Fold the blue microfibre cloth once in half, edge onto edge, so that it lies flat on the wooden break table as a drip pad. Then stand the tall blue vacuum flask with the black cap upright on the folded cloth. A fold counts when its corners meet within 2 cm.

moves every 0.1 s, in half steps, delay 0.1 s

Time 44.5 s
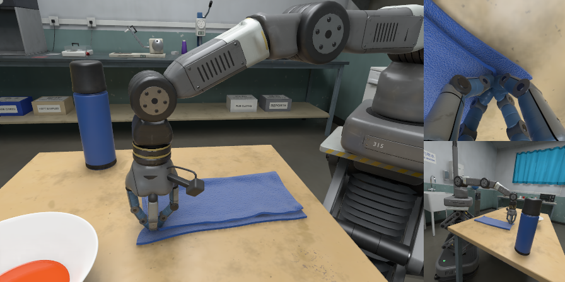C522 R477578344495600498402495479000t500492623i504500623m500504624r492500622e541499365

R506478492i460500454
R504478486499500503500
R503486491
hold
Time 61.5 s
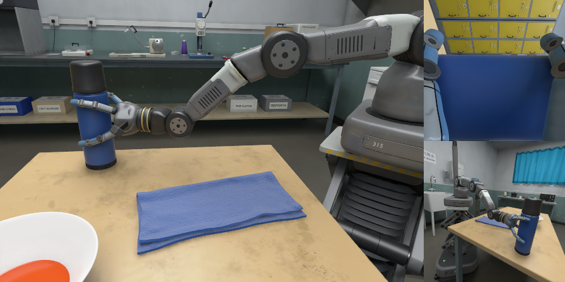C522 R427551406401500511507429571123t500430623i565500623m500567623r433500623e539510395

Rt500504500i496500500m500495500r504500500
Rt500504500i495500500m500495500r504500500
Rt500504500i495500500m500495500r504500500
Rt500504500i495500500m500496500r504500500
Rt500504500i495500500m500496500r504500500
Rt500504500i495500500m500495500r504500500
Rt500504500i495500500r504500500
Rt500498500i495500500m500495500r504500500
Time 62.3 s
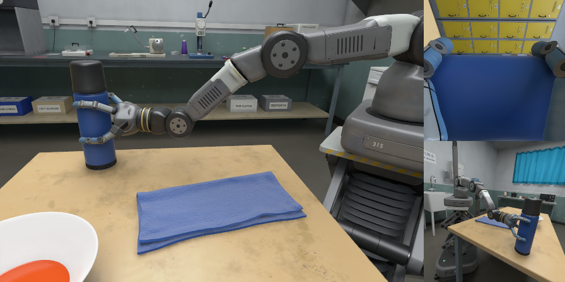C522 R427551406401500511507429571105t500437623i555500623m500556623r442500623e539510395

Ri495500500m500495500r504500500
Ri499500500m500500499r504500500
Rm500501500r504500500
Rr504500500
Rt500504500i498500500m500498500r501500500
Rt500521501i476500499m500475499r522500499
Rt500536498i455500491m500455491r543500491
Rt500544492i443500479m500443480r557500479
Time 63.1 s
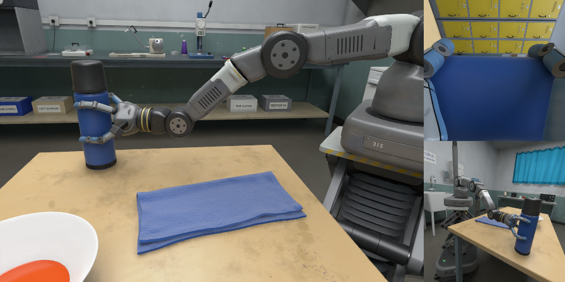C522 R427551406401500511507430571096t500443623i551500623m500553623r448500623e539510395

hold
Rt500538493m500445479
Rm500446480r553501481
Ri447501479r553501480
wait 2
R506482500i447501479m499446480r553501480
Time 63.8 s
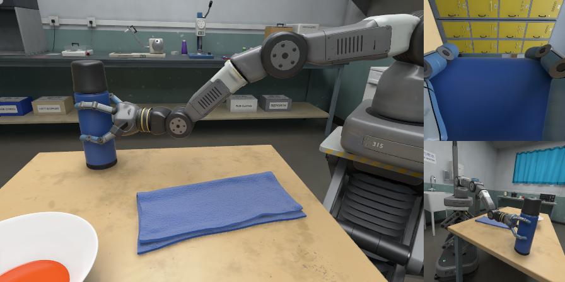C522 R427551406401500511507430571094t500444622i550500623m500552623r448500623e539510395

R516464497i447501479m499446480r553501480
R529444480501498502500i447502479m499446480r553502480
R546440458501494502500i451502481m499453484r551502482
R554446439501490502500i451502481m499453484r551502482
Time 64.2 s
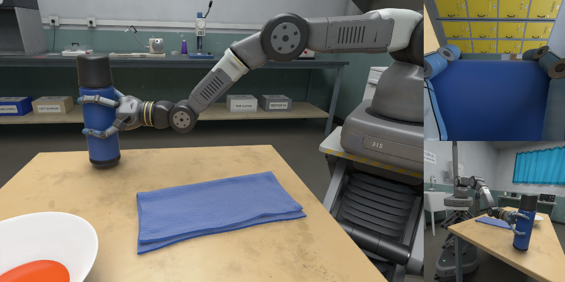C522 R433542402400500509506429570087t500446622i547500622m500546622r450500622e538494393

R559462427500488500500i451502481m499453483r551502482
R565474425500488500500t500537494i451502481m498453483r551502482
R570482430500488500500i451502481m498453483r551502482
R574488435500486500500i451502481m498453483r551502482
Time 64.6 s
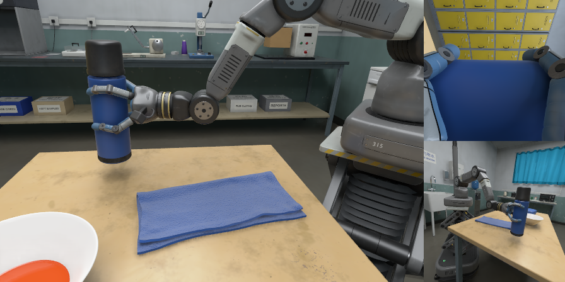C522 R445538388400500501501429571087t500446622i547500622m500546622r450500622e541480387

R577492438501486502500i451502481m498453483r551502482
R578494440499488503500i451502481m498453483r551502482
R580494441498488501500i451502481m498453483r551502482
R584494447500486500500i451502481m497453483r551502482
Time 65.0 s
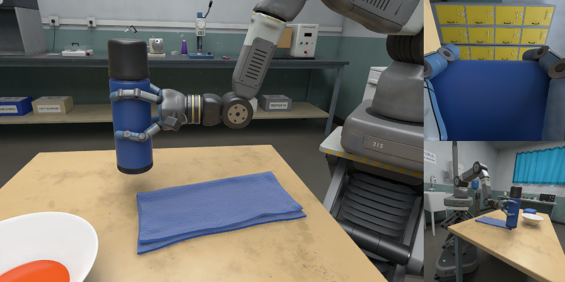C522 R462537375400500492494429570087t500446622i547500622m500546622r450500622e544473381

R588494452500486500500i451502481m497453483r551502482
R589496455500486500500i451502481m497453483r551502482
R591496457499486503500i451501481m497453483r551502482
R592498459499486503500i451501481m497453483r551501482
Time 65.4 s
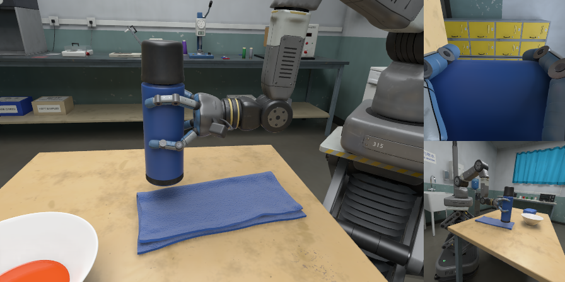C522 R481537365402501482487429569087t500446622i547500622m500546622r450500622e546469376

R584502461500486500500i451501481m497453483r551501482
R561522473500490500500i451501481m497453483r551501482
R535544485i451501481m496453483r551501482
R515546493i451501481m496453483r551501482
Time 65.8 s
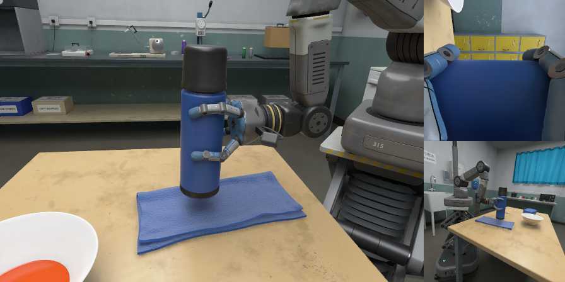C522 R496541357403500475482429568087t500446622i547500622m500546622r450500622e545475370

R504530499500498500500i451501481m496453483r551501482
R503514501i451501481m496453483r551501482
Ri452501481m496453483r551501482
Ri452501481m496453483r551501482
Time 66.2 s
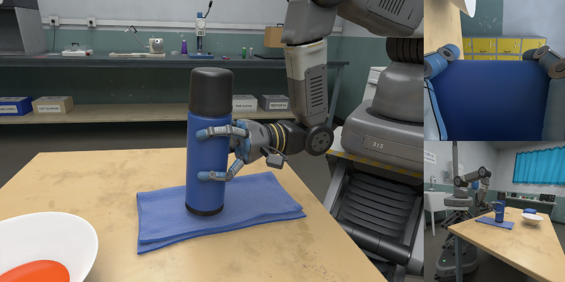C522 R497547357404500474481429568087t500446622i547500622m500546622r450500622e543480370

Ri452501481m496453483r551501482
Ri452501481m496453483r551501482
R501502502i452501481m496453483r551501482
R501506502i452501481m496453483r551501482
R503508501i452501481m495453483r551501482
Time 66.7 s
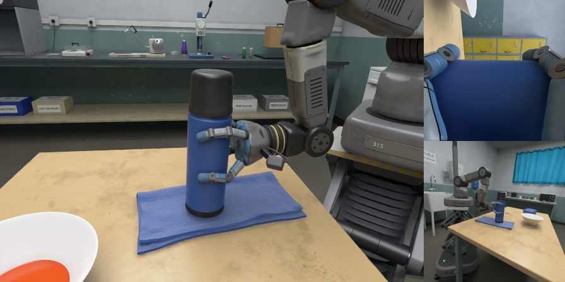C522 R497548357404500474481429568087t500446622i547500622m500546622r450500622e543481370

R503508501i452501482m495453483r551501482
R501496502i452501482m495453483r551501482
Ri452501482m495453483r551501482
Ri453501482m495453483r551501482
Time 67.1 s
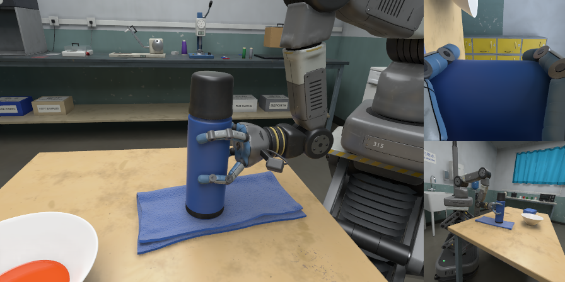C522 R497548357404500474481429568087t500446622i547500622m500546622r450500622e543481370

Ri453501482m495453483r551501482
Ri453501482m495453483r551501482
Ri453501482m495453483r551501482
Rt500530497i460501488m498460489r543501489
Rt500512500i484500498m498484499r518500499
Rt500499500i500500501m500500501r500500501
Rt500498500i502500500m500502500r498500500
Rt500497500i503500500m500503500r497500500
Rt500488500i517500500m500517500r486500500
Rt500475495i532500496m500532496r472500496
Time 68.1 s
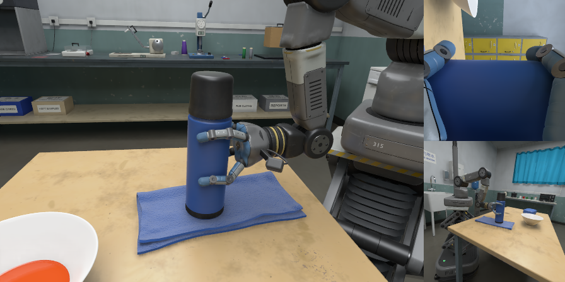C522 R497548357404500474481429568102t500438622i554500623m500554623r443500623e543481370

Rt500466483i546500482m500546482r458500483
Rt500475485i532500484m500532484r470500485
Rt500490493i515500490m500515490r485500490
Rt500495497i502500497m500502497r497500497
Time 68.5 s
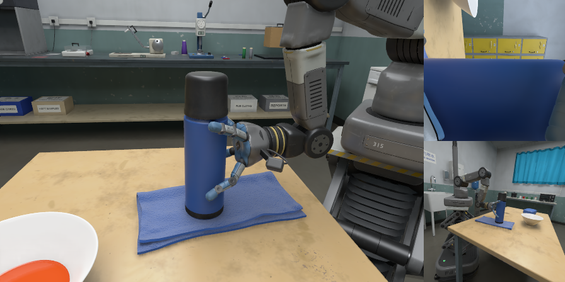C522 R497548357404500474481429568126t500410612i595500609m500595609r406500610e543481370

Rt500496497i499500500m500499500
Rt500498498
hold
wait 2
R516496505
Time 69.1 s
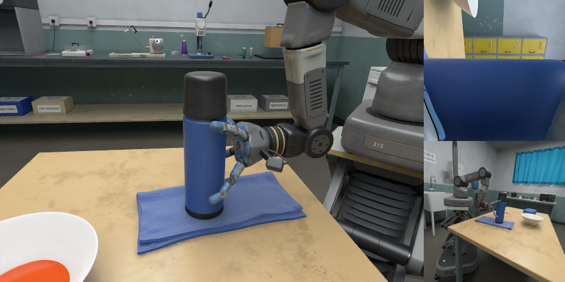C522 R497548357404500474481429568126t500407609i593500610m500593610r407500610e543481370

R530494509499500498500
R528492508504500486500
R519492507508500472500
R514490506510500465500
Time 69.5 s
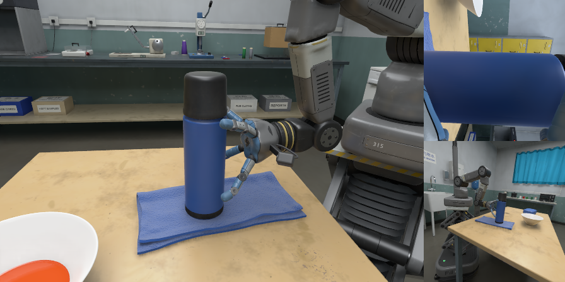C522 R502548358405515474471430565126t500407609i593500610m500593610r407500610e545474371

R514490504510500463500
R512492505510500463500
R512492505509500462500
R512490505509500462500
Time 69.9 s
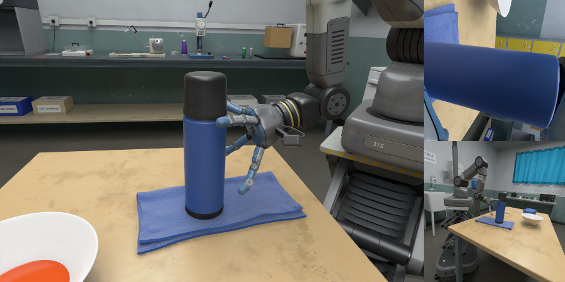C522 R505547359412542476453436561126t500407609i593500610m500593610r407500610e555457373

R514486504511500463500
R519480507511500463500
R528474508510500463500
R538470513511500461500
